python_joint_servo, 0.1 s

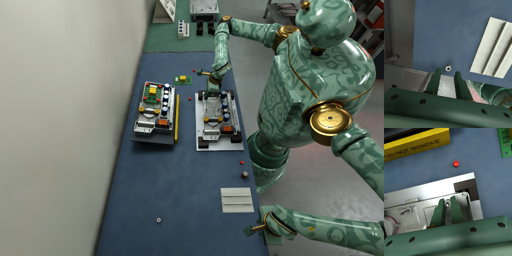R joints 94 41 -99 126 -148 98 59, 435 -143 71, 30 0 -95, 0 -100 0, 13. L joints 69 111 -85 125 106 -77 -143, 257 503 51, 0 1 -100, 0 -100 -1, 29. Torso joints 308. Base. Camera 504 557 819, 1 -55 -84, -100 0 -1
right.servo_j([1.632, 0.721, -1.722, 2.208, -2.579, 1.713, 1.024])
right.gripper.move(0.013)
left.servo_j([1.197, 1.945, -1.486, 2.186, 1.858, -1.341, -2.494])
left.gripper.move(0.029)
torso.move(0.308)
base.move(0.000, 0.000, 0.000)

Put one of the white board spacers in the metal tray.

right.servo_j([1.631, 0.720, -1.722, 2.206, -2.578, 1.711, 1.024])
right.gripper.move(0.000)
left.servo_j([1.189, 1.930, -1.510, 2.178, 1.827, -1.310, -2.493])
